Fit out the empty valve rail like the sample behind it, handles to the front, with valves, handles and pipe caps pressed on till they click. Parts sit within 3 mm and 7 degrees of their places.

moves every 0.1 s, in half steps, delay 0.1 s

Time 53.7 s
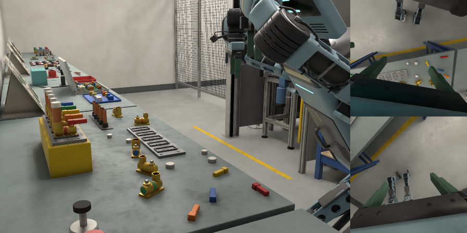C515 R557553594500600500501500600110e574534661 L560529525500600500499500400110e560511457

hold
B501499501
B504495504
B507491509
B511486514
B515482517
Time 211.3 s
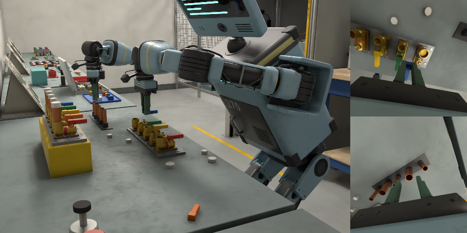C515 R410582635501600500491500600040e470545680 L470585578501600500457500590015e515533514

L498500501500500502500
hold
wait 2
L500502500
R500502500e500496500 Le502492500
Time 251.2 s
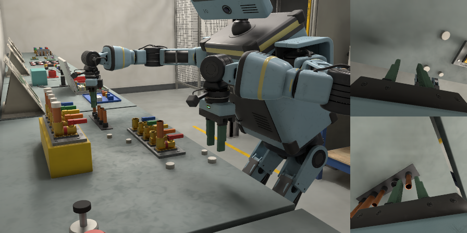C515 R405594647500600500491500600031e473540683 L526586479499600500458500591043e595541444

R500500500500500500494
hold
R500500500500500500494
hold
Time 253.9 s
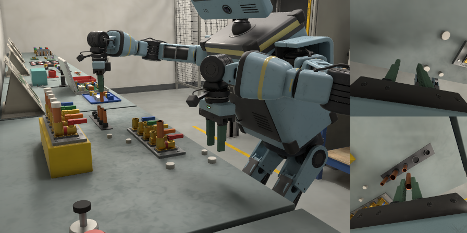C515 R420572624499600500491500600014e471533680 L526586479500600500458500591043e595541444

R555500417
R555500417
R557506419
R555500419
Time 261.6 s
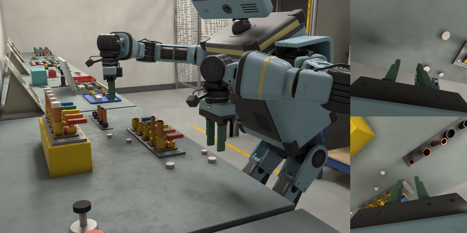C515 R434575598501600500492500600030e466534667 L526586479499600500458500591043e595541444

R439500582
R442504576
R446510571
R458520554
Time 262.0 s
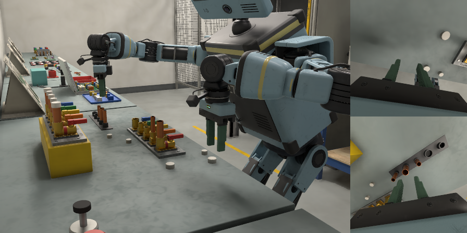C515 R421575616501600500492500600030e469534674 L526586479499600500458500591043e595541444

R476532529e505504512
R493534511
R500524502
R500514500
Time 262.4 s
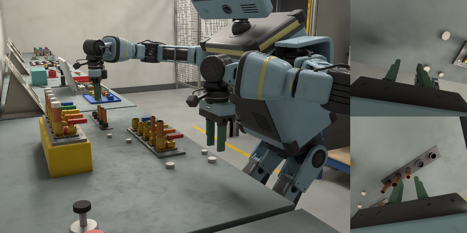C515 R415581624501600501492500600030e470536677 L526586479500600500458500591043e595541444

hold
R500502500
hold
hold
hold
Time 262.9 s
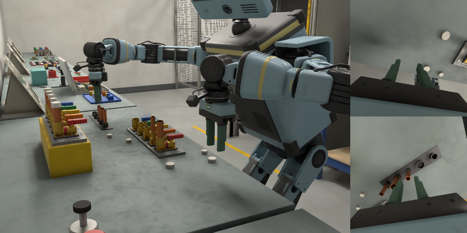C515 R415583624500600501492499600030e470536677 L526586479499600500458500591043e595541444

R502520500500498500500
R502542499
R500552498
R500546498
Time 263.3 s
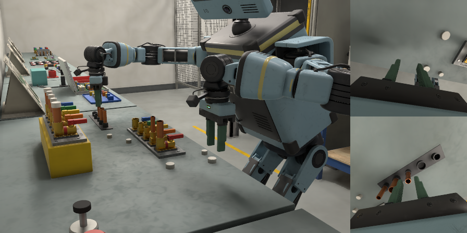C515 R415589624500600501491499600030e470538677 L526586479499600500458500591043e595541444

R500528498498500501500
hold
hold
R500500500500500500494
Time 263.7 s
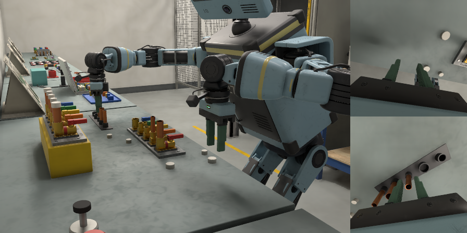C515 R415594623500600500491500600030e470541678 L526586479499600500458500591043e595541444

R500500500
R500500500500500500494
hold
R500500500500500500494
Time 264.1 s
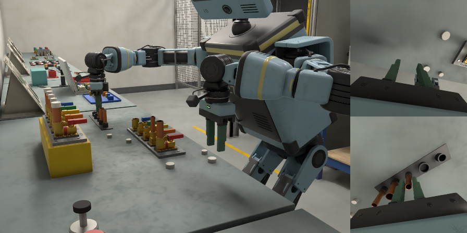C515 R415594623500600500491500600020e470541678 L526586479499600500458500591043e595541444

hold
R500500500500500500495
hold
R500500500500500500495
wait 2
R500492500
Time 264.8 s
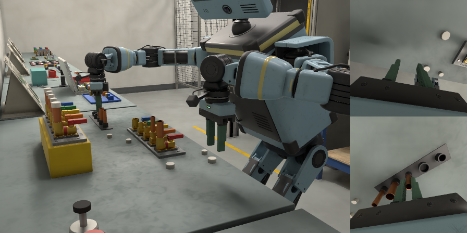C515 R415594623500600500491500600014e470541678 L526586479499600500458500591043e595541444

R500482500
R500466498
R502450499
R505432495
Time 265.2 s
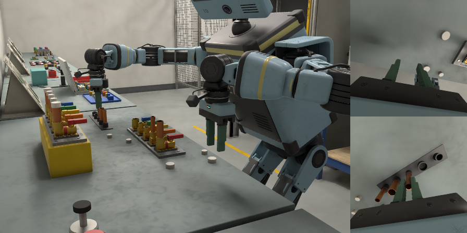C515 R416588623500600500491500600014e470539678 L526586479500600500458500591043e595541444

R509424488
R527438463
R548460440
R559482426
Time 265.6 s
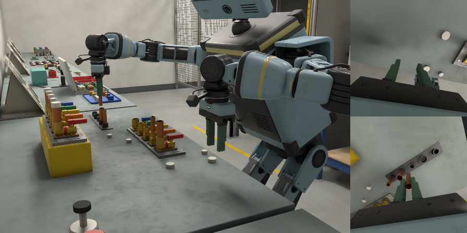C515 R418575619500600499491501600014e469534676 L526586479500600500458500591043e595541444

R563496421e489492470
R563502421500500498500
R563502421
R565502421
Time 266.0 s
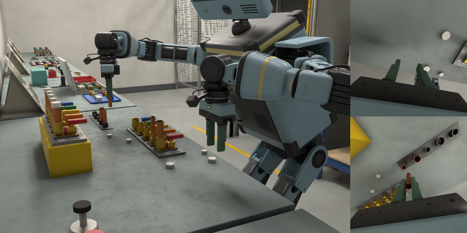C515 R434573601500600500491500600014e467533670 L526586479500600500458500591043e595541444

R564500423500500500500
R565500421
R565500421
R565500421e491490434
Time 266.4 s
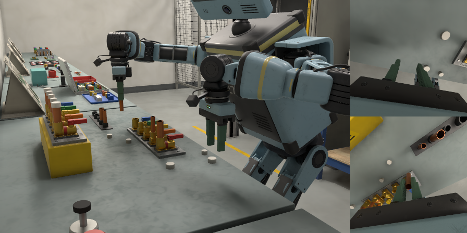C515 R448573583500600501491499600014e464533659 L526586479500600500458500591043e595541444

R563500419
R563500419
R565502419
R562502425
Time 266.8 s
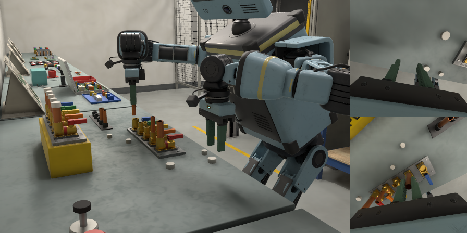C515 R462573566500600501491499600014e463531643 L526586479500600500458500591043e595541444

R556504431
R541516450
R526526469
R510526486
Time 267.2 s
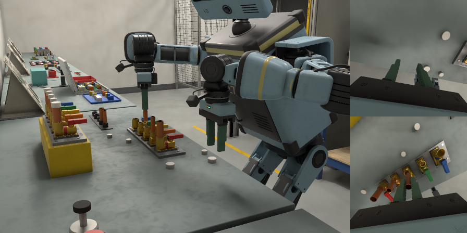C515 R472576553500600501491499600014e464532629 L526586479500600500458500591043e595541444

R501520496 L500500500
R500512500
hold
hold
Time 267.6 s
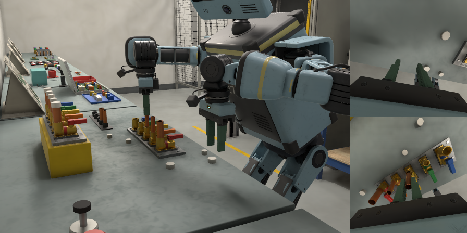C515 R473579552500600500491500600014e464534627 L526586479499600500458500591043e595541444

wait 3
R498500501
hold
R498502501
R500504502
R500506500
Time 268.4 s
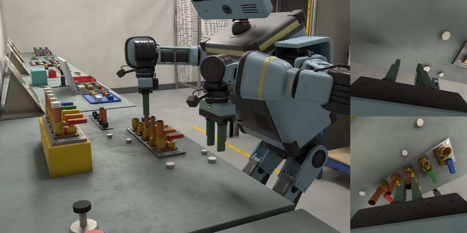C515 R473580552500600500491500600014e464534628 L526586479500600500458500591043e595541444

R500508500
R500510500
R500510500
R500508500
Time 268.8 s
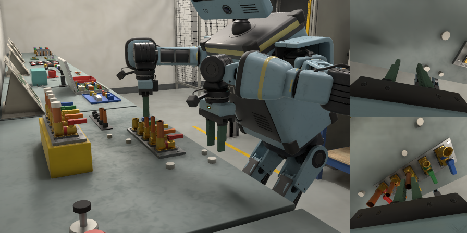C515 R473581552500600500491500600014e464535628 L526586479500600500458500591043e595541444

R500508500
R500508500
R500506500
R500504500
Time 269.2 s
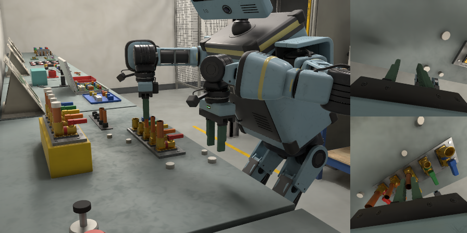C515 R473583552500600500491500600014e464536628 L526586479499600500458500591043e595541444

hold
hold
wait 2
R500502500
R500504500
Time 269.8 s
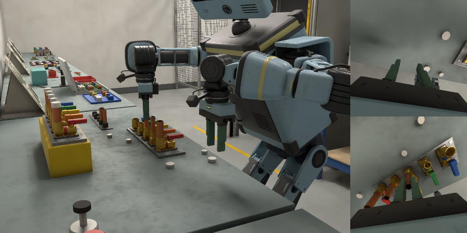C515 R473584552500600500491500600014e464536628 L526586479499600500458500591043e595541444

R500506500
hold
R500504500
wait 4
R500500500500500500515
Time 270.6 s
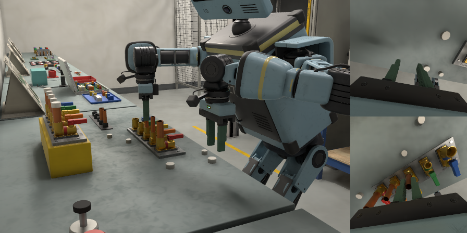C515 R473584552500600500491500600014e464537628 L526586479499600500458500591043e595541444

hold
hold
hold
R500496500
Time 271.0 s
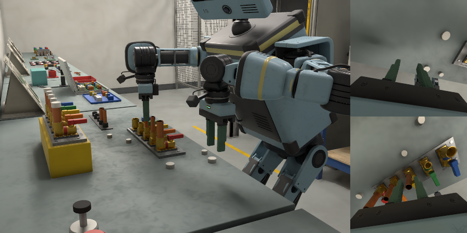C515 R473584552500600500491500600029e464537628 L526586479500600500458500591043e595541444

R498490500
R495474503
R494454507
R480452522
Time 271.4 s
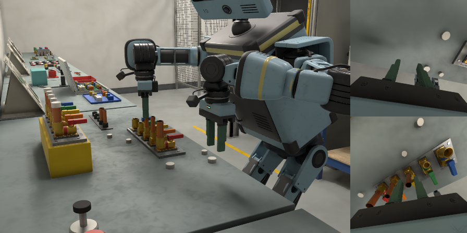C515 R472580552500600500491500600029e464535628 L526586479500600500458500591043e595541444

R456468545
R439486563
R434496568
R434500566500500500504
